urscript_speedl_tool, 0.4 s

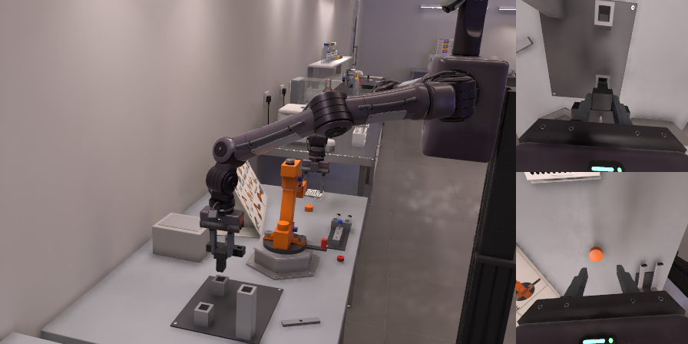R 253 631 1865, -4 98 -18, 96 -1 -28, 54. L -77 593 1199, 1 100 5, -96 0 28, 35. Base. Camera 1525, 1 29 96, 100 -4 0

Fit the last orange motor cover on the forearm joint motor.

speedl(in_tool([0.024, -0.037, 0.108, 0.00, 0.00, 0.00]), a=5) # right
rq_move(119) # right
speedl(in_tool([0.001, 0.001, 0.001, 0.00, 0.00, 0.00]), a=5) # left
rq_move(255) # left
set_base([0.000, 0.000, 0.000])
